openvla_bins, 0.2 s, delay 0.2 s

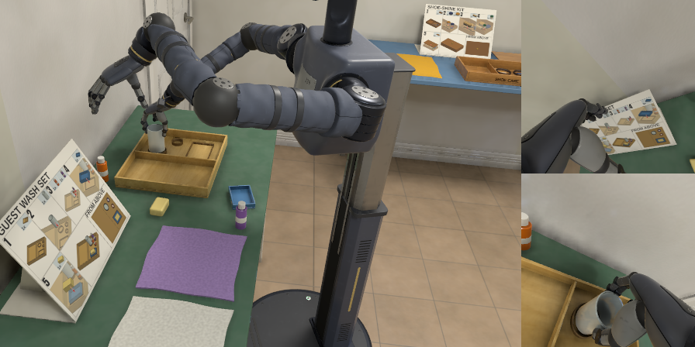R -388 -156 1806, -6 84 54, -92 -25 29, 53, tips 15 12 124, 24 80 125, 6 79 125, -10 43 56, -22 42 51. L -352 -172 1223, -6 84 54, 97 -7 22, 96, tips 15 12 123, 21 -106 124, 4 -106 125, -13 -107 122, -28 -104 102. Base. Camera 975, 6 -84 -54

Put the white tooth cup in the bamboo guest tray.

128 131 130 128 128 128 100 128 128 128 128 128 128 128 128 128 128 128 128 128 128 128 128 128 128 128 128 128 255 128 128 128 128 128 128 128 128 128 128 128 128 128 128 128 128 128 128
